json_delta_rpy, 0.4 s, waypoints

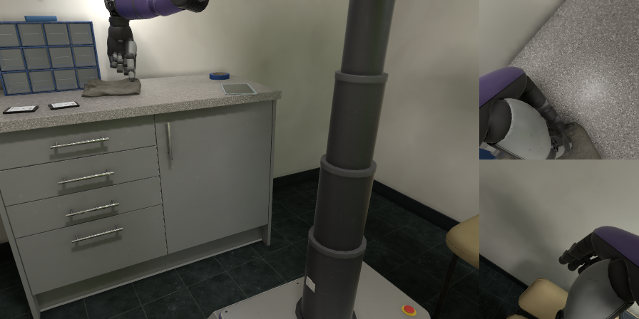R 660 77 1328, 0 0 -100, 100 0 0, 168, tips 26 -19 216, 37 182 218, 7 183 219, -22 184 213, -49 181 180. L -359 1069 958, -10 -56 -82, -14 -81 57, 0, tips 27 -69 216, 28 -96 218, 12 -79 109, -18 -75 98, -39 -73 89. Camera -663 -636 1231, 43 82 -39, 89 -46 0

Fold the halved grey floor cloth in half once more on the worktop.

{"right": {"position": {"x": 0.3, "y": 0.7, "z": -0.1}}, "left": {"position": {"x": 7.3, "y": -0.8, "z": -1.2}, "rotation": {"roll": 0.2, "pitch": -0.2, "yaw": 0.5}, "thumb": {"thumb_x": 2.8, "thumb_y": -29.6, "thumb_z": -11.6}, "index": {"index_x": 5.5, "index_y": 27.2, "index_z": -11.4}, "middle": {"middle_x": -0.1, "middle_y": -0.1, "middle_z": 0.1}, "ring": {"ring_x": -0.8, "ring_y": -0.3, "ring_z": -0.3}, "little": {"little_x": 0.9, "little_y": 0.3, "little_z": 0.3}}}
